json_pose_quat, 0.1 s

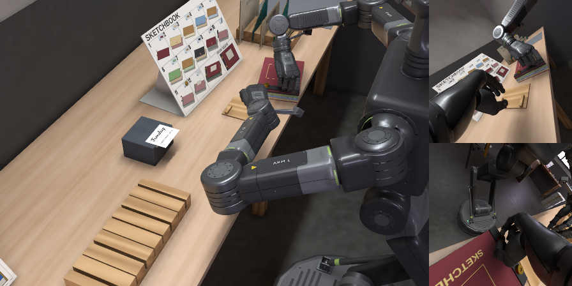R 373 -332 39, 0 -1 -100, -67 75 0, 4, tips 18 32 106, 19 59 107, 6 44 69, -10 40 61, -21 40 55. L 414 -128 97, 27 -46 -85, -42 74 -53, 15, tips 15 -32 125, 21 -62 125, 4 -62 125, -12 -63 122, -27 -65 109. Base. Camera 5 1027 1016, 33 -68 -66, -90 -43 0
{"right": {"position": [0.373, -0.332, 0.039], "rotation": [0.002, 0.357, -0.934, 0.002], "gripper": 0.004, "thumb": [0.018, 0.032, 0.106], "index": [0.019, 0.059, 0.107], "middle": [0.006, 0.044, 0.069], "ring": [-0.010, 0.040, 0.061], "little": [-0.021, 0.040, 0.055]}, "left": {"position": [0.414, -0.128, 0.097], "rotation": [0.073, -0.245, 0.929, -0.266], "gripper": 0.015, "thumb": [0.015, -0.032, 0.125], "index": [0.021, -0.062, 0.125], "middle": [0.004, -0.062, 0.125], "ring": [-0.012, -0.063, 0.122], "little": [-0.027, -0.065, 0.109]}, "base": [0.000, 0.000, 0.000]}

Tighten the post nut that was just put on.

{"right": {"position": [0.373, -0.332, 0.038], "rotation": [0.003, 0.133, -0.991, 0.001], "gripper": 0.001, "thumb": [0.018, 0.034, 0.105], "index": [0.019, 0.054, 0.105], "middle": [0.006, 0.044, 0.066], "ring": [-0.010, 0.040, 0.059], "little": [-0.021, 0.040, 0.053]}}
